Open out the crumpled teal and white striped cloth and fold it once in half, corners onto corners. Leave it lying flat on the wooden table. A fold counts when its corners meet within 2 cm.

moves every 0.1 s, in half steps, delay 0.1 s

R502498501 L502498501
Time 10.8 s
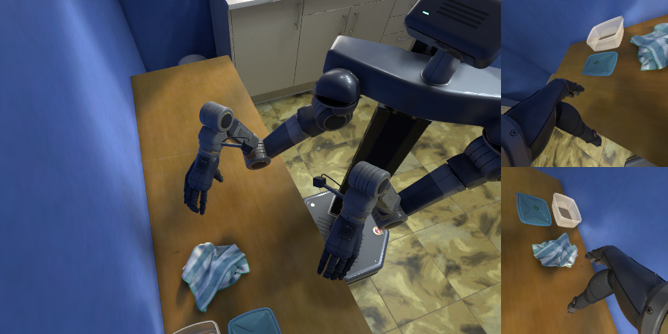C555 R467676349500600500455500411096t515488623i521606624m504606625r487607622l472604602e502691398 L548685308500600500545500589096t515512623i521394624m504394625r487393622l472396602e603697342

Rm500498500
Ri498500500m500481499r500489501l500498501
R504498501i496500500m500456485r500458494l502476507
Ri495500500m502444462r502436467l506446496
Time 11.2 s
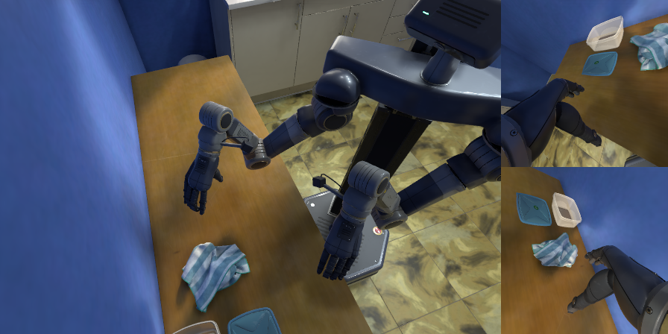C555 R467676349500600500455500411096t515488623i520606624m504595625r487600622l472603603e502691398 L548684308500600500545500589096t515512623i521394624m504394625r487393622l472396602e602697342

Rm502457456r503448447l507438468
Ri498500500m502481468r502477454l504461454
Rr501496475l502488462
Rm500499494r500500493l500501485
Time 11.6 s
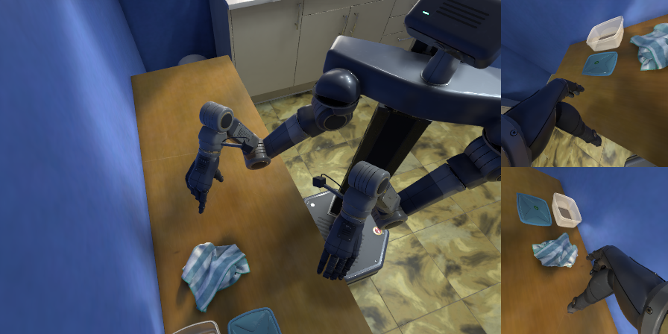C555 R467676349500600500455500411071t515488623i516604624m506544580r490541571l478538570e502691398 L548684308500600500545500589096t515512623i521394624m504394625r487393622l472396602e602697342

Rt500501500i499499500m500500495r500499497l501500495
R504500498500504500500t500504501i500496501r500500498l500500497 L506500499500502500500
R507502493500508500500t500510503i500490503m500499497r500500497l501500497e504504505 L510502500500506500500
R514510483497516501500t500505501i500496501m500500499r500500499l500500499e508508510 L515504496500512500500
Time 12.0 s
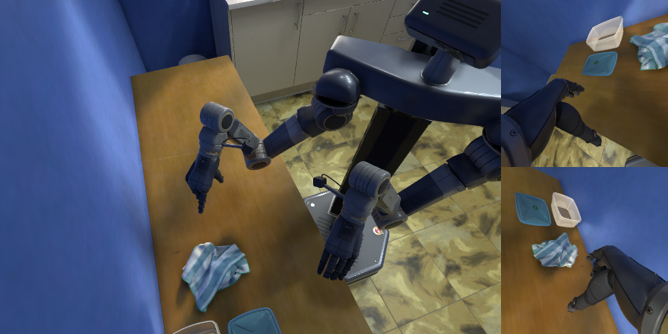C555 R467676349500600500453500412068t515490624i515602625m506544575r490540566l478539560e502691398 L549685308500600500546500589096t515512623i521394624m504394625r487393622l472396602e602697342

R520520475497524501500t500502500e514514512 L519506494499516502500
R524524468498530499500t500502499i500499499e516518501 L523506491499520502500
R525524466498534499500t500504500i500500499 L526506491500524500500
R528526463497534498500t500505500i500495499 L525508488500524500500
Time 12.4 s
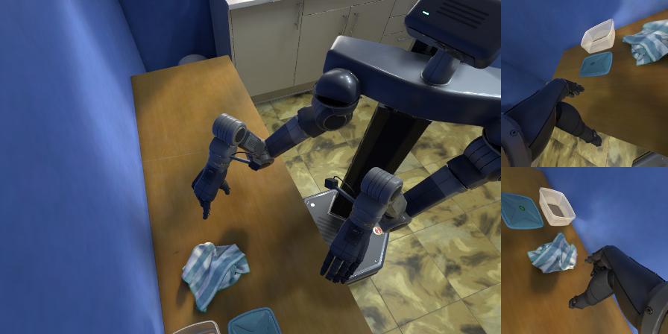C555 R471681342501600499437499423058t515496624i515594627m506543574r490540566l478539560e505694400 L553686306500600500558500582096t515512623i521394624m504394625r487393622l472396602e606700341

R528526463497534498500t500506500 L525508488500524500500
R527528465497534501500t500511500 L525508488500524500500
R525528464497534501500t500505500i500495499 L527508489500524500500
R526528462498534499500t500511500i500491499 L526508491502524501500
